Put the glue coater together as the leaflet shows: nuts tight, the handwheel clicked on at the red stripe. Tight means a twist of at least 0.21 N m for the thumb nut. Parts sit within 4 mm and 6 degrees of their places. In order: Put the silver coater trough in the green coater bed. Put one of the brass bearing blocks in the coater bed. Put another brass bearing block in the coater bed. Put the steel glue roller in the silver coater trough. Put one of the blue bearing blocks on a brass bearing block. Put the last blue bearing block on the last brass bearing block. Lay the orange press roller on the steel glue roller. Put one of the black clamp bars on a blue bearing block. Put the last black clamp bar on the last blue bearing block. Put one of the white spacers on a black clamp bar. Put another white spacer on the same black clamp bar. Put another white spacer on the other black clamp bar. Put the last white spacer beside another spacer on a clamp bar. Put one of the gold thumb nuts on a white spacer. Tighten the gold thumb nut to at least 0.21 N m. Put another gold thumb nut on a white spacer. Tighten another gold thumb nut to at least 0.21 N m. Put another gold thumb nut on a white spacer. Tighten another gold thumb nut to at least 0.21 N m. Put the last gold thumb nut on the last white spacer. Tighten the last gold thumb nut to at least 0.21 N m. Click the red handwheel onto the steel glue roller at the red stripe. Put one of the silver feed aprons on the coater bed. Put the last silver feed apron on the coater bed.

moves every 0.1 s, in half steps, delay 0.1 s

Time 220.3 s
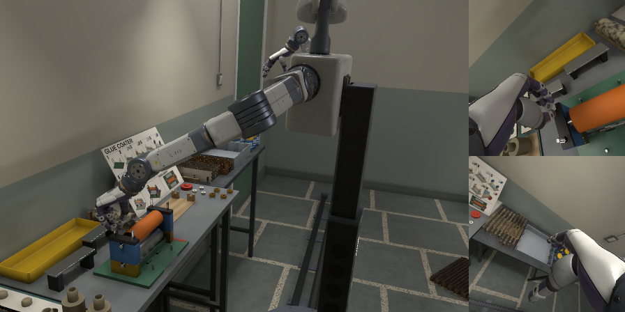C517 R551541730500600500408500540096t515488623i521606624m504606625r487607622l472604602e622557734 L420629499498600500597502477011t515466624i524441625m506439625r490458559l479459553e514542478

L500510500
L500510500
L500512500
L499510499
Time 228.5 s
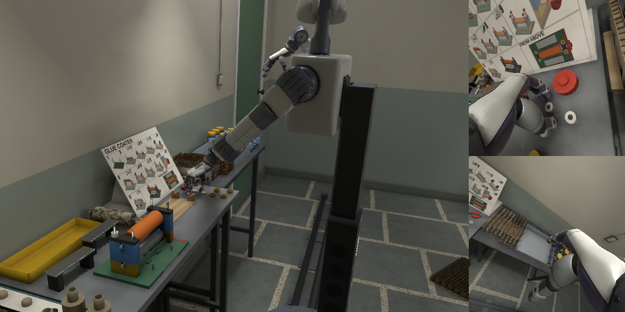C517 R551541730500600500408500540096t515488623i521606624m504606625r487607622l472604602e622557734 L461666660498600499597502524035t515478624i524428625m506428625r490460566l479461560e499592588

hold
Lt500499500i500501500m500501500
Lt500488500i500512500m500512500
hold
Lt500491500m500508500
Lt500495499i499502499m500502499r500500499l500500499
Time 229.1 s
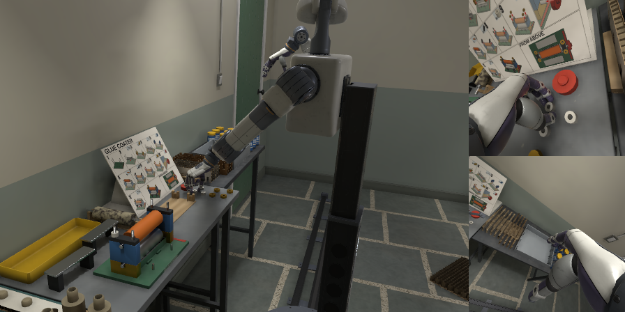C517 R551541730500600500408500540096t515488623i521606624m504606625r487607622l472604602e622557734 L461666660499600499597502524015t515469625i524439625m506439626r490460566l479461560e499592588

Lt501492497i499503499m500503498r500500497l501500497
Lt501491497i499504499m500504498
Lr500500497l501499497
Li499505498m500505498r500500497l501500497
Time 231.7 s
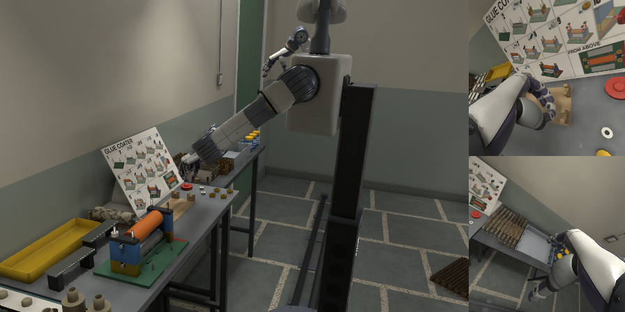C517 R551541730500600500408500540096t515488623i521606624m504606625r487607622l472604602e622558734 L457641631498600500597502524012t516466624i524440625m506440625r490457556l478459551e483584554

L484466406e490476407
L486464405e495470407
L486464405e501466407
L487464404e505462405
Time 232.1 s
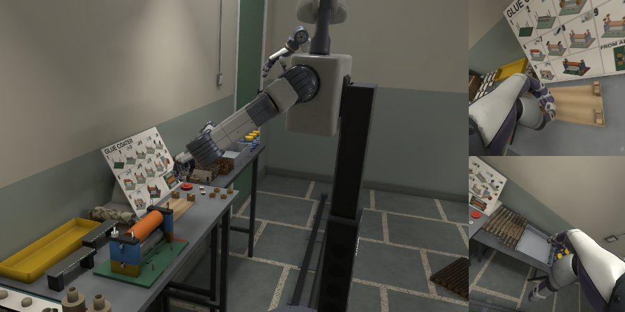C517 R551541730500600500408500540096t515488623i521606624m504606625r487607622l472604602e622557734 L454633611498600500597502524012t516466624i524440625m506440625r490457556l478459551e482578534

L488466402e511460405
L487468404e518460407
L483470402e528460408
L484474401
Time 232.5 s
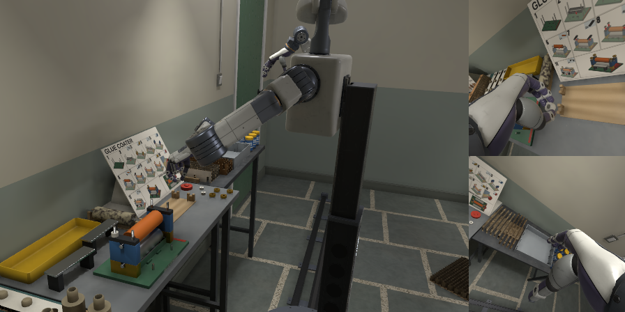C517 R551541730500600500408500540096t515488623i521606624m504606625r487607622l472604602e622557734 L451626591498600500597502524012t516466624i524440625m506440625r490457556l478459551e485570514

L484476398t499493498m500505498
L486482397
L484486395
L484492395
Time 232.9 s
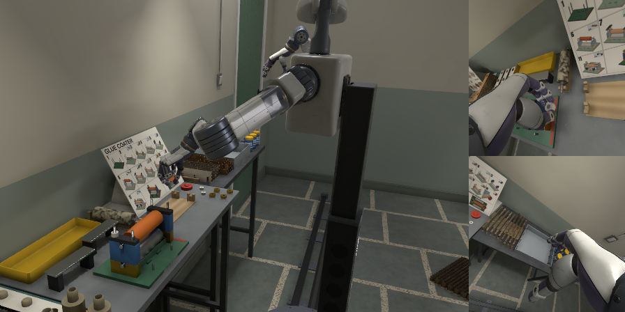C517 R551541730500600500408500540096t515488623i521606624m504606625r487607622l472604602e622558734 L447622569498600499597502524011t515466624i524440625m506440625r490457556l478459551e494558496

L484496398
L483498399
L480496399t499496499i499502500m500503499
L480496397r500500501l500500501
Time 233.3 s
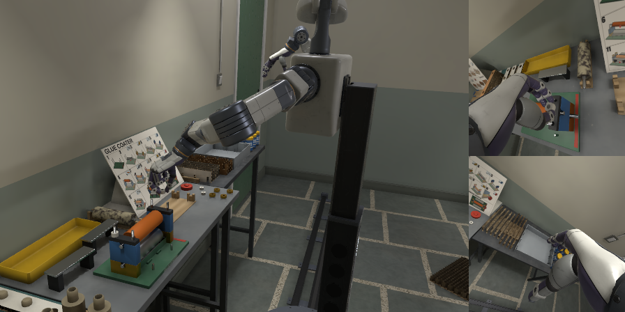C517 R551541730500600500408500540096t515488623i521606624m504606625r487607622l472604602e622558734 L444621547499600499597502524012t515467624i524440625m506440625r490457556l478459551e505544484

L481494398
L481494398t500495499
L481494401
L481496398t500494498
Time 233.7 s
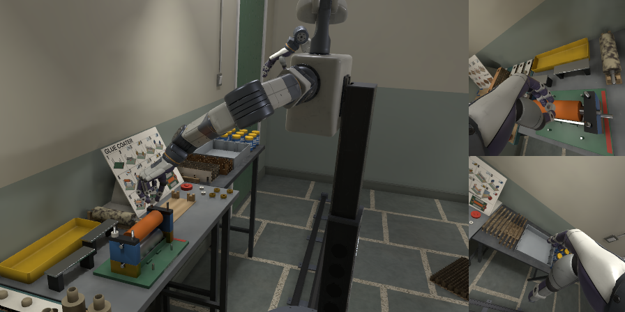C517 R551541730500600500408500540096t515488623i521606624m504606625r487607622l472604602e622557734 L440620526499600499597502524012t514467624i524440625m506440625r490457557l478459552e513531478

L484498401i500503499m500504498
L485498408t501493498
L487498415r499500499l500500499e523478492
L488496425t501494499
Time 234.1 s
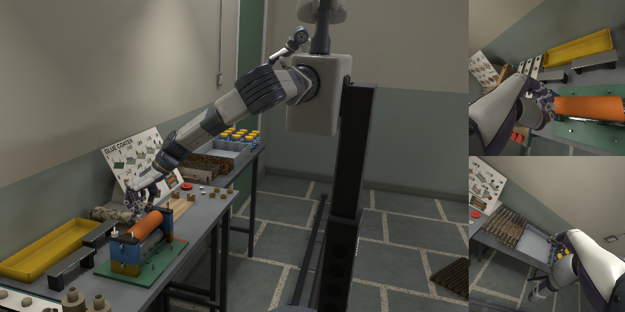C517 R551541730500600500408500540096t515488623i521606624m504606625r487607622l472604602e622557734 L436620506499600499597501524012t515467624i524440625m506440625r490457557l478459552e519524476

L489498438t500493498i499503499
L493510453
L495520472t500492498
L496524487
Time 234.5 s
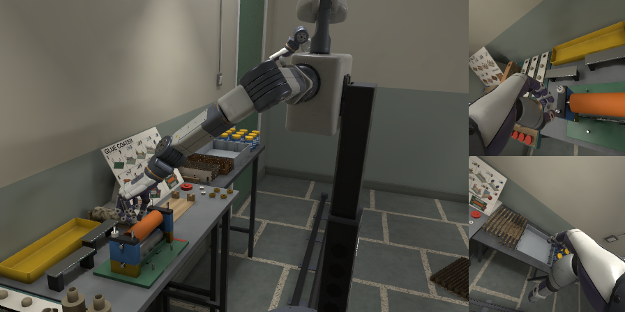C517 R551541730500600500408500540096t515488623i521606624m504606625r487607622l472604602e622558734 L435621495499600500597502524011t515467624i524440625m506440625r489457556l478459551e520523475

L497520497499500501500
L499510499
hold
hold
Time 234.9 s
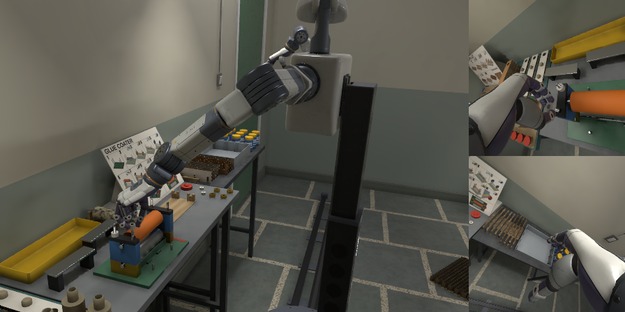C517 R551541730500600500408500540096t515488623i521606624m504606625r487607622l472604602e622557734 L434624495498600499597502524011t515467624i524440625m506440625r489457556l478459551e519525476

L501500501
hold
hold
L499502499
L497506500
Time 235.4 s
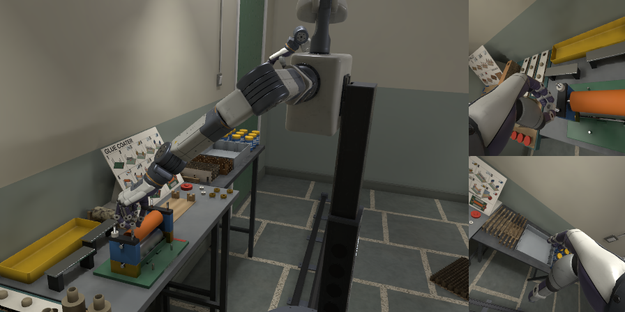C517 R551541730500600500408500540096t515488623i521606624m504606625r487607622l472604602e622557734 L434624495498600499597502524011t515467624i524440625m506440625r489457556l478459551e519525476

L499508501
L501508501
L500508500
L500510500
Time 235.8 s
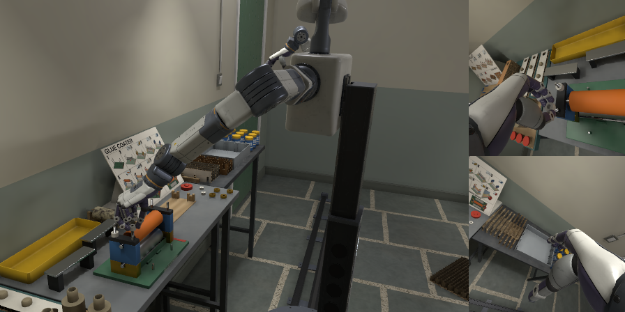C517 R551541730500600500408500540096t515488623i521606624m504606625r487607622l472604602e622557734 L434626495498600499597502524011t515467624i524440625m506440625r489457556l478459551e518526476

L500510500
L500510500
L500510500
L500510500
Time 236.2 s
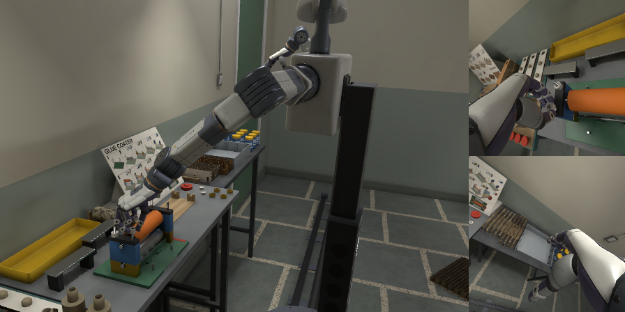C517 R551541730500600500408500540096t515488623i521606624m504606625r487607622l472604602e622557734 L434628495498600499597502524011t515467624i524440625m506440625r489457556l478459551e517527476

L500512500
L499512501
L499512501
L500512500
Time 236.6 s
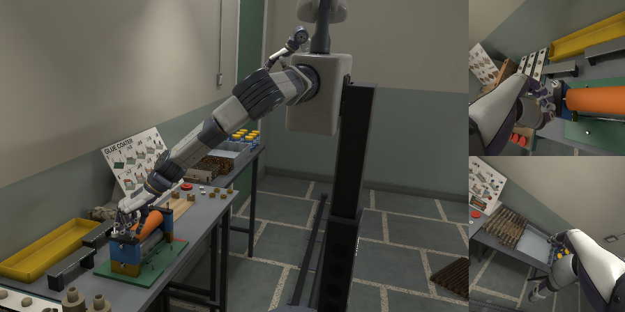C517 R551541730500600500408500540096t515488623i521606624m504606625r487607622l472604602e622557734 L434630495498600499597502524011t515467624i524440625m506440625r489457556l478459551e516528477

L499512499
L499510499
L500508500
L499508501
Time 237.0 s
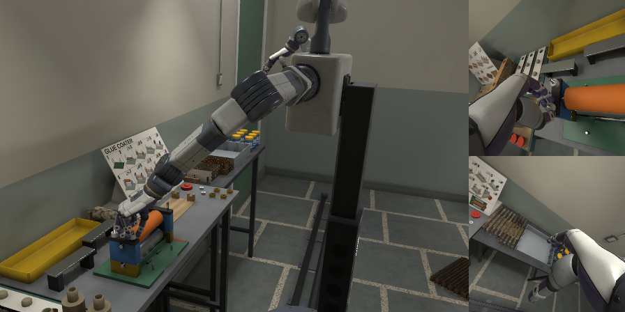C517 R551541730500600500408500540096t515488623i521606624m504606625r487607622l472604602e622557734 L434632495498600499597502524011t515467624i524440625m506440625r489457556l478459551e516529477

L499508501
hold
Lt501494498m500503499
L499502501t501495498i500502499m500502499
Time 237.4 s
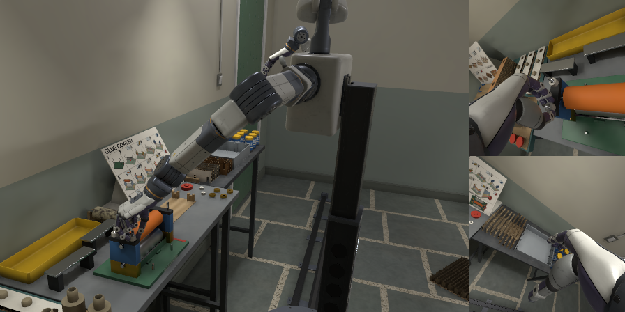C517 R551541730500600500408500540096t515488623i521606624m504606625r487607622l472604602e622557734 L434633495498600499597502524012t515467624i524440625m506440625r489457556l478459551e515530477

Lr500500501l501500501
Lt501495499
Lm500502500
Lt500498500i500501500m500501500r500500499l500500499
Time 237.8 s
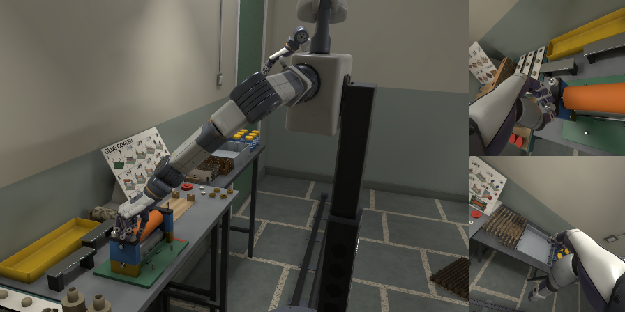C517 R551541730500600500408500540096t515488623i521606624m504606625r487607622l472604602e622557734 L434633495498600499597502524012t515467624i524440625m506440625r490457557l478459552e515530477

Lt500501500i500499500m500499500
Lt500503500i500497500m500497500
Lt500505500i500494500m500495500
Lt500511500i500490501m500488500r500500503l500501501
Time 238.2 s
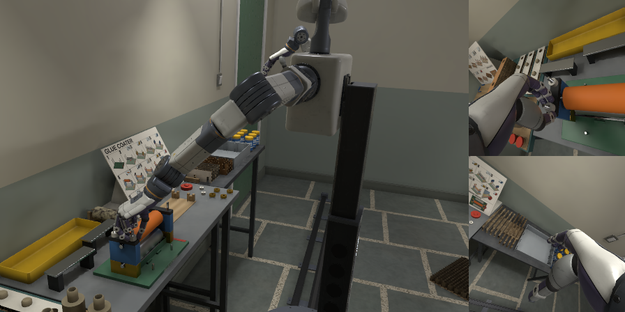C517 R551541730500600500408500540096t515488623i521606624m504606625r487607622l472604602e622557734 L434634495498600499597502524018t515470624i524437625m506437625r490458556l478459551e515530477

Lt500508500i500491500m500491500r500501504l501502505
Lr500502507l501501504
L500500497i499497500r500500504l501501503
Lr500499503l500499503
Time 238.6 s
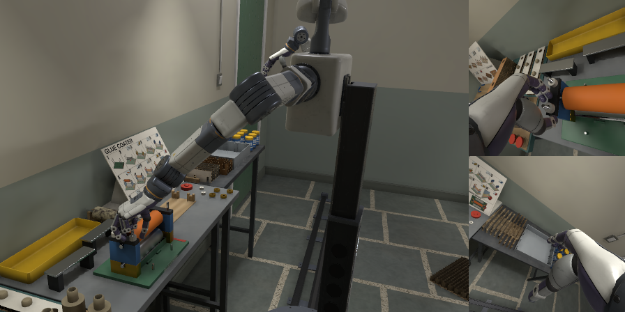C517 R551541730500600500408500540096t515488623i521606624m504606625r487607622l472604602e622557734 L434634495498600499597502524035t515478624i524428625m506428625r490459562l478460555e515530477

Lr500500502l500500503
Lr500500502
L500498500l500500502
L501486501r500501501
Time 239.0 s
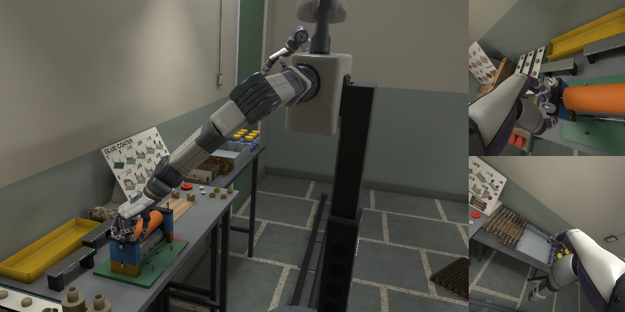C517 R551541730500600500408500540096t515488623i521606624m504606625r487607622l472604602e622557734 L434634495498600499597502524036t514479624i523428625m506428625r490458564l478460558e515530477

L501472501r500501501l501500501
L500456503
L501450510r500500501
L508458537l500501501
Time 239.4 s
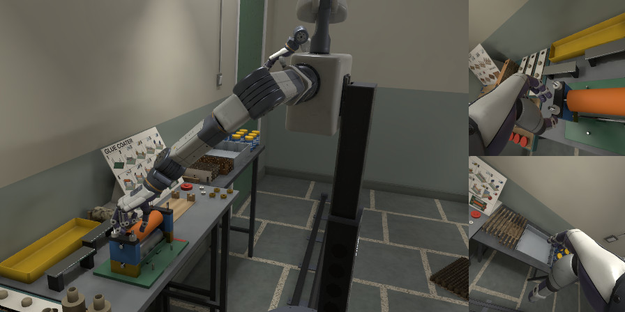C517 R551541730500600500408500540096t515488623i521606624m504606625r487607622l472604602e622557734 L434626496498600499597502524036t514479624i523428625m506428625r490459566l479460559e518526476

L515472564
L520488589
L523498598501500499500
L526500604
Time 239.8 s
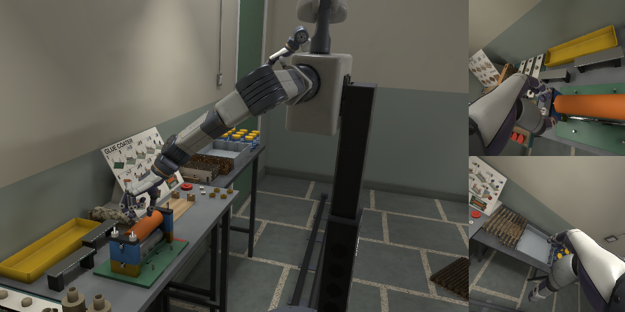C517 R551541730500600500408500540096t515488623i521606624m504606625r487607622l472604602e622557734 L438622513498600499597502524036t515479624i523428625m506428625r490459566l479461560e517527476

L523500601
L526502601
L526502604
L524500605
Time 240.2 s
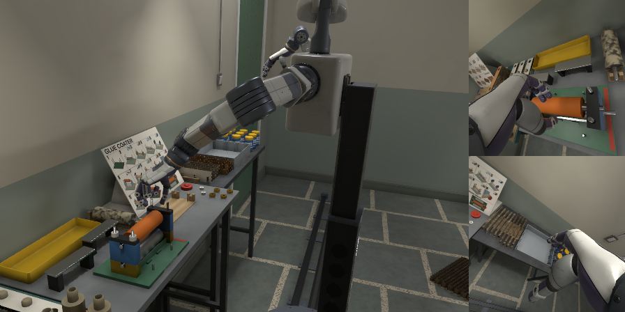C517 R551541730500600500408500540096t515488623i521606624m504606625r487607622l472604602e622557734 L443622534498600499597502524036t515479624i523428625m506428625r490459566l479461560e511535479

L523500606
L521502605
L521504602
L523506604
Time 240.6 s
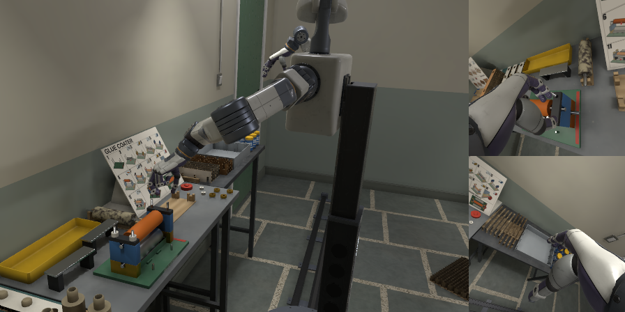C517 R551541730500600500408500540096t515488623i521606624m504606625r487607622l472604602e622557734 L448622556498600499597502524036t515479624i523428625m506428625r490459566l479461560e501549487

L523508604
L524512602e450568572
L521516599e452562577
L521518599e459562584
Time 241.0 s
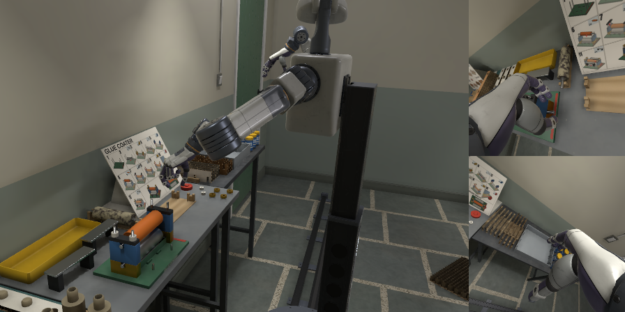C517 R551541730500600500408500540096t515488623i521606624m504606625r487607622l472604602e622557734 L453624578498600500597502524036t515479624i523428625m506428625r490459566l479461560e491564502

L523520601e466560589
L523522601e472556594
L521524599e478552597
L521524599e483548597
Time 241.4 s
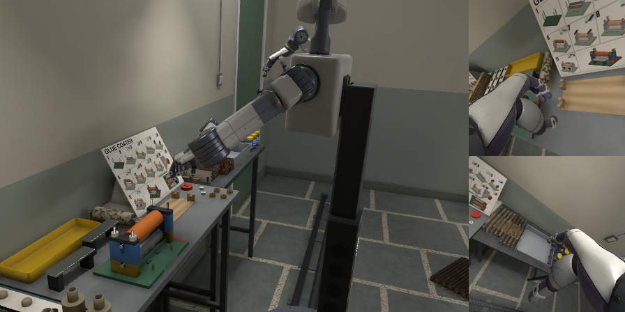C517 R551541730500600500408500540096t515488623i521606624m504606625r487607622l472604602e622557734 L458629599498600499597502524036t515479624i523428625m506428625r490459566l479461560e485576522

L524524602e488544602
L524524602e495536603
L523522601e502532602
L523522601e506528600
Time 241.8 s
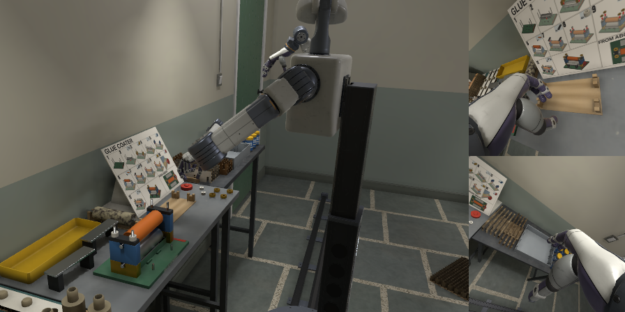C517 R551541730500600500408500540096t515488623i521606624m504606625r487607622l472604602e622557734 L463634621498600499597502524036t515479624i523428625m506428625r490459566l479461560e483584544

L524524596e509522598
L524522599e514516598
L523522598e520514598
L523534595e527512594
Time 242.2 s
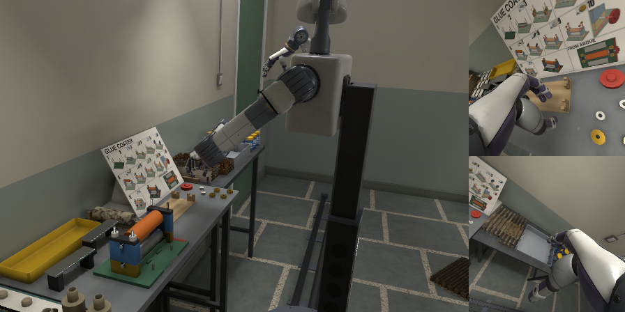C517 R551541730500600500408500540096t515488623i521606624m504606625r487607622l472604602e622557734 L468639641498600499597502524036t515479624i523428625m506428625r490459566l479461560e486588565

L520548584e532512584
L515562558
L511572531
L506570511
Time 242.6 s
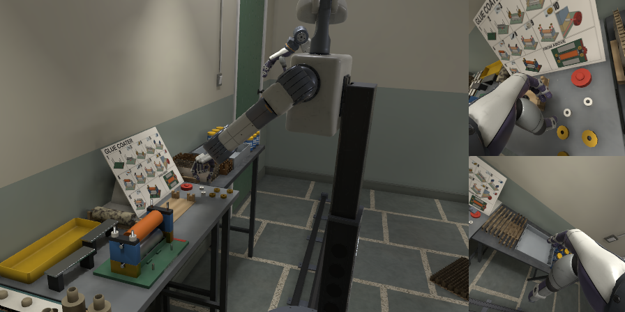C517 R551541731500600500408500540096t515488623i521606624m504606625r487607622l472604602e622557734 L471651655499600499597502524036t515479624i523428625m506428625r490459566l479461560e493591579

L501560501
L499544499
L500530500
L499516501
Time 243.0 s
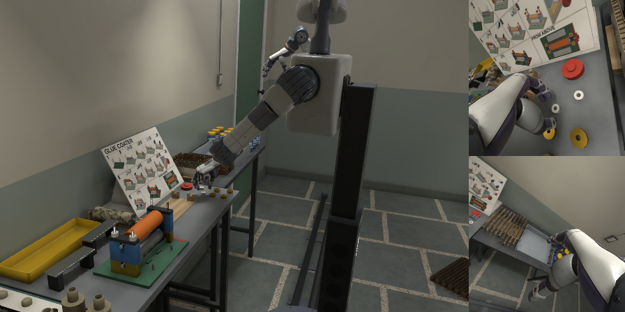C517 R551541730500600500408500540096t515488623i521606624m504606625r487607622l472604602e622557734 L471661655498600499597502524036t515479624i523428625m506428625r490459566l479461560e497594580

hold
hold
hold
L500502500
L500506500
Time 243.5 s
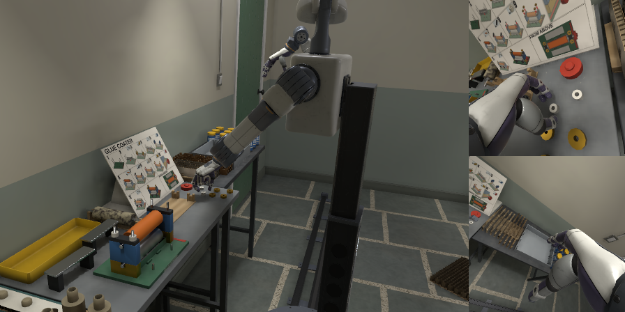C517 R551541730500600500408500540096t515488623i521606624m504606625r487607622l472604602e622557734 L471662655498600500597502524036t515479624i523428625m506428625r490459566l479461560e497594580

L499510501
L499512501
L500512500e499498504
L499510499
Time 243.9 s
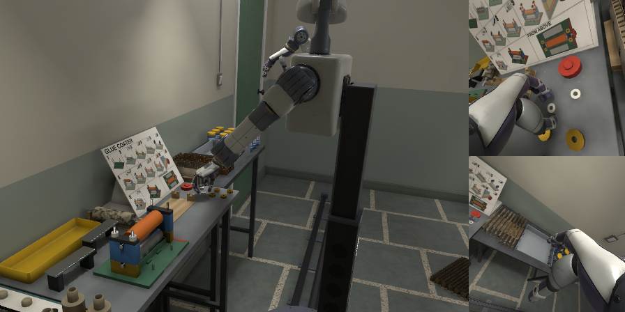C517 R551541730500600500408500540096t515488623i521606624m504606625r487607622l472604602e622557734 L471664655498600499597502524036t515479624i523428625m506428625r490459566l479461560e498594581

L499508499
L500506500
L501504501
L501504501
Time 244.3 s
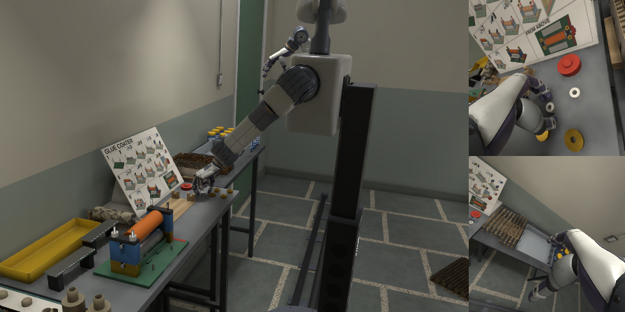C517 R551541730500600500408500540096t515488623i521606624m504606625r487607622l472604602e622557734 L471666655498600499597502524036t515479624i523428625m506428625r490459566l479461560e498594582

L500504500
hold
hold
Lt501489500i500511500m500511500
hold
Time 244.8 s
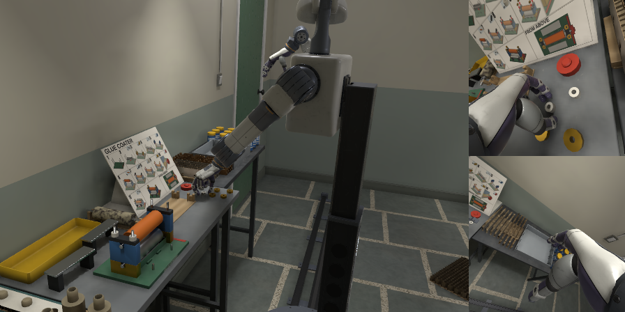C517 R551541730500600500408500540096t515488623i521606624m504606625r487607622l472604602e622557734 L471666655498600500597502524035t515478624i523428625m506428625r490459566l479461560e498594582

Lt500489500i500511500m500511500
Lt500497499i500501499m500501499l500500499
Lt500494498i500503499m500502499r500500498l500499498
Lt501491497i499504498m500503498r500500497l501500497
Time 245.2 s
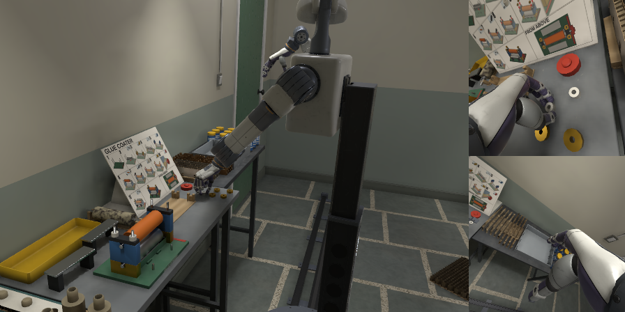C517 R551541730500600500408500540096t515488623i521606624m504606625r487607622l472604602e622557734 L471666655498600500597502524015t515469624i523438625m506438625r490459566l478461560e498594582

Lt501493498r500500497l501499497
Lr500500497
Lr500500497l501500498
Li500504499r500500497l500500498
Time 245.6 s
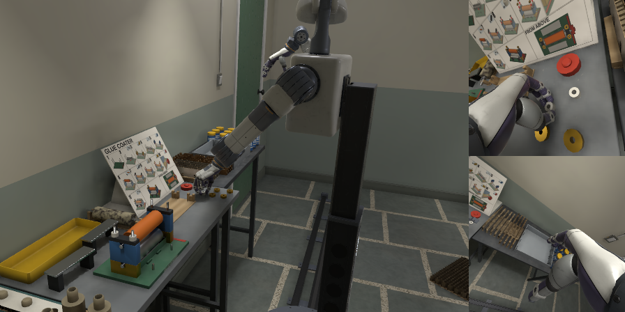C517 R551541730500600500408500540096t515488623i521606624m504606625r487607622l472604602e622557734 L471666655498600499597502524013t515467623i523439625m506439624r490459562l479460556e498594582

Lr500500497l500500498
hold
Lr500499497l500499498
hold
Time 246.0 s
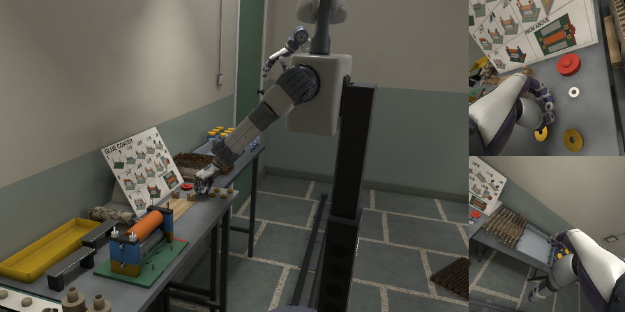C517 R551541730500600500408500540096t515488623i521606624m504606625r487607622l472604602e622557734 L471666655498600499597502524013t516467623i524439625m506439624r490459559l479460553e498594582

hold
Lr500499498l500499498
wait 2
L500490500
L500478500
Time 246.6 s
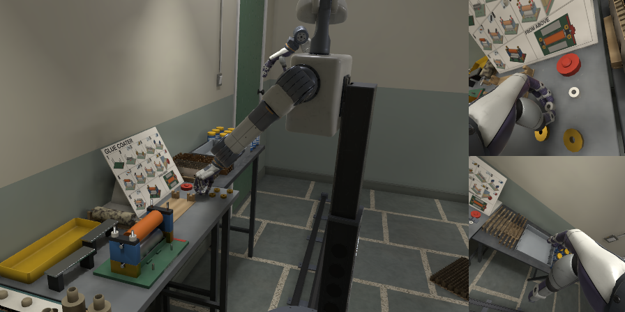C517 R551541730500600500408500540096t515488623i521606624m504606625r487607622l472604602e622557734 L471666655498600499597502524013t516467623i524439625m506439624r490458556l478458551e498594581

L499466499
L499458496500502500500
L496448490
L493442482
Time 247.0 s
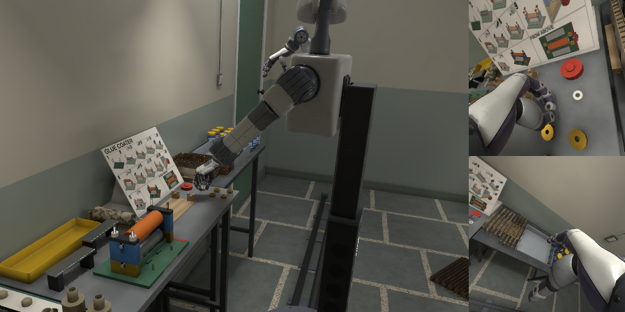C517 R551541730500600500408500540096t515488623i521606624m504606625r487607622l472604602e622557734 L471658655498600500597502523013t516467623i524439625m506439624r490458556l478458551e495593578

L485446459500502500500e467484454
L477450439e461482434
L473456420499502499500e463482419
L473460412499502499500e470482412
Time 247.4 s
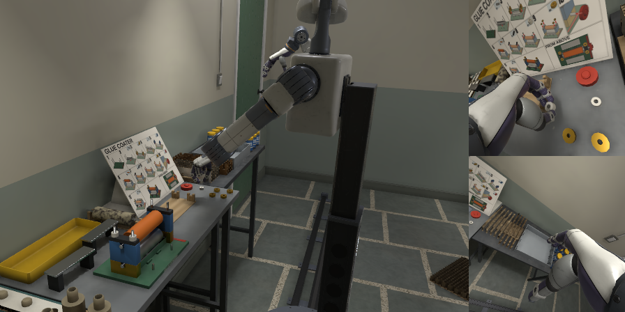C517 R551541731500600500408500540096t515488623i521606624m504606625r487607622l472604602e622558734 L467647645498600500598502522013t516467623i524439625m506439624r490458556l478458551e487589565

L471460411500502500500e476478406
L471460411500502500500e478474406
L470460409e484470406
L470462409499502499500e490466407
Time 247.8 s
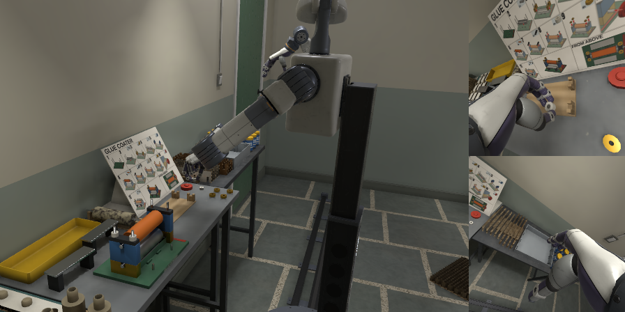C517 R551541730500600500408500540096t515488623i521606624m504606625r487607622l472604602e622558734 L461638626498600500598502520013t516467623i524439625m506439624r490458556l478458551e483584545

L470462409e494462405
L471460408500502500500e498458407
L470460406499504501500
L467462406
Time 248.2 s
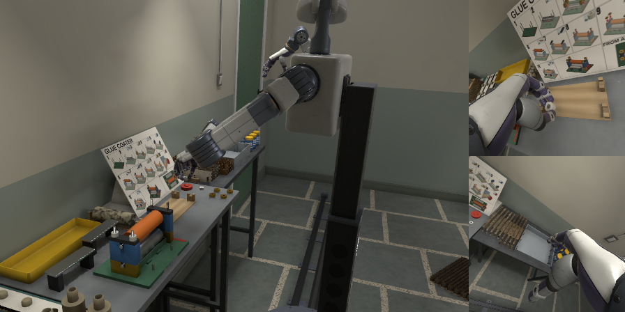C517 R551541730500600500408500540096t515488623i521606624m504606625r487607622l472604602e622558734 L455630606498600500598502519013t516467623i524439625m506439624r490458556l478458551e483575525

L467466406500502500500
L467472406
L469478408e526444418
L467480406e531440423
